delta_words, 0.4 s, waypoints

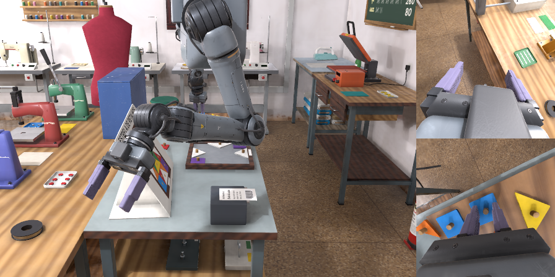R -52 617 2164, 8 96 26, 96 0 -27, 30. L -213 394 714, -40 64 -65, -85 0 52, 94. Base. Camera 1489, 0 34 94, 100 0 0

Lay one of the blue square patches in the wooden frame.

R right 0 close 30 L right 0
